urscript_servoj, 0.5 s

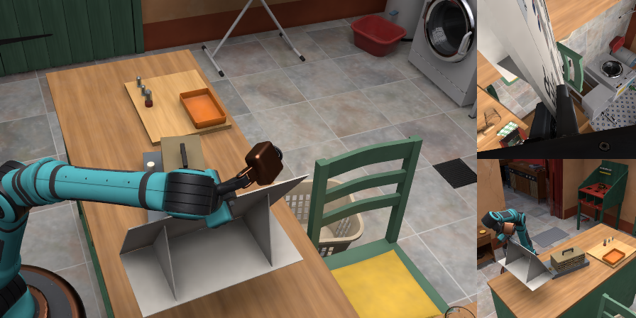R joints 64 17 51 46 105 -28, 513 -572 420, 63 29 -72, 18 85 50, 3. Base. Camera -6 -1228 1312, 47 57 -67, 80 -60 5
servoj([1.1173, 0.2915, 0.8928, 0.8038, 1.8294, -0.4827])
rq_move(249)
set_base([0.000, 0.000, 0.0000])

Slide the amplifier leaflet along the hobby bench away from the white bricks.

servoj([1.1836, 0.3256, 1.0842, 0.7754, 1.6892, -0.6620])
rq_move(254)
set_base([0.000, 0.000, -0.0001])
